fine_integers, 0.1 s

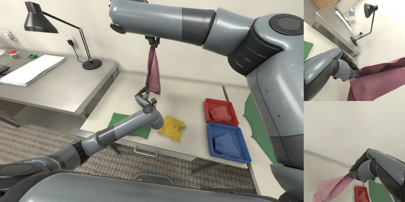R 638 52 1226, 10 -16 -98, 86 -48 17, 0, tips 16 40 124, 24 50 125, 6 47 124, -14 43 57. L 572 93 991, 99 -15 -3, -14 -98 16, 0, tips 16 -39 125, 24 -50 125, 6 -48 125, -14 -43 56. Base. Head 6 50. Camera 127 8 1422, 64 7 -77, 10 -99 0
63756,5159,122562,25506,14866,169,0,1637,3962,12436,2373,5013,12481,560,4674,12387,-1354,4263,5660,57244,9272,99124,21078,151,20268,0,1614,-3873,12462,2374,-5017,12483,560,-4805,12483,-1353,-4252,5626,0,0,0,1038,8742

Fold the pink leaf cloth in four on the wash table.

63605,5048,122745,25415,14950,296,0,1926,6223,11562,2280,3786,12007,560,3918,11992,-1343,4267,5651,57311,9634,99406,20934,-214,20068,0,1885,-6249,11520,2284,-3840,12019,560,-3800,11901,-1340,-4238,5643,-2,1,1,1041,8743
